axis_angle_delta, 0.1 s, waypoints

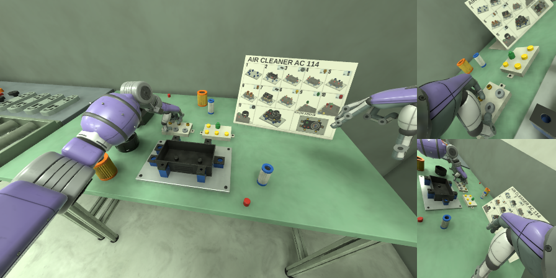R 439 -349 1052, -1 0 -100, 90 43 -1, 96, tips 15 -12 123, 23 106 124, 6 106 125, -10 41 66. L 700 147 882, 1 -1 -100, -83 55 -2, 20, tips 17 -22 106, 17 -71 107, 6 -43 75, -10 -40 66. Base. Head 0 41. Camera 186 0 1267, 75 0 -66, 0 -100 0

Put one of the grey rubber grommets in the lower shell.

right position: 0.0 0.1 0.1; rotation: -0.11 -0.21 -0.97 0.6; thumb: 0.0 0.0 0.0; index: 0.0 -0.1 0.1; middle: 0.0 0.0 0.0; ring: 0.0 0.0 -0.1
left position: 0.0 0.0 -0.3; thumb: 0.0 0.1 0.0; index: 0.0 0.0 0.0; middle: 0.0 -0.1 -0.1; ring: 0.0 0.0 0.0
base: -0.1 0.0 0.0
head: 0.2 -0.8
